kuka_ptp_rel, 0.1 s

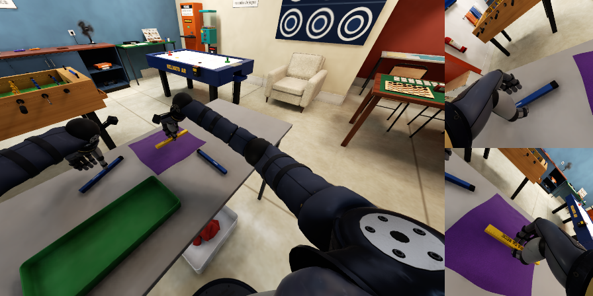R joints 69 15 -49 65 47 -71 11, 723 -81 69, 4 2 -100, 91 41 4, 14, tips 15 31 124, 21 61 126, 4 60 126, -12 60 122, -28 56 109. L joints 89 27 -93 71 -127 87 -89, 694 216 52, 0 0 -100, -71 -70 0, 45, tips 15 -17 124, 21 -77 125, 4 -77 126, -12 -78 122, -27 -80 109. Torso joints 629. Base. Camera 125 -38 488, 67 -34 -66, -46 -89 0

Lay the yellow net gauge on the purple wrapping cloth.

R: PTP_REL {A1 0.43, A2 -0.49, A3 -2.32, A4 -2.43, A5 1.30, A6 2.62, A7 -0.30}
R: GRIP(0.1)
L: PTP_REL {A1 0.11, A2 -0.07, A3 0.03, A4 0.00, A5 0.04, A6 0.15, A7 -0.02}
L: GRIP(45.8)
SET_torso({t1 -1.1})
